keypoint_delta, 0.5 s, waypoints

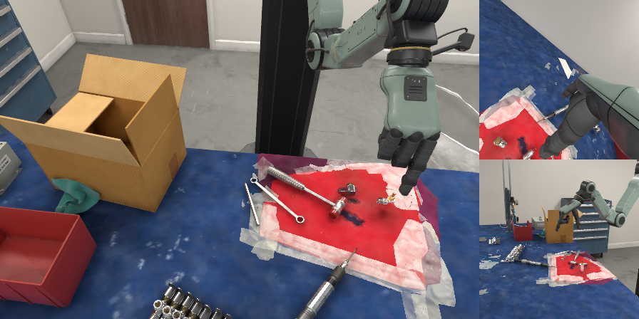R 288 420 401, 1 100 1, -10 1 -100, 80, tips 20 -12 148, 20 123 149, 8 53 90, -13 48 80. Camera 681, 0 73 69, 100 0 0

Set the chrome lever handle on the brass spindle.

R495523509487496497530502523t500506501i500495501m500500500r500500499
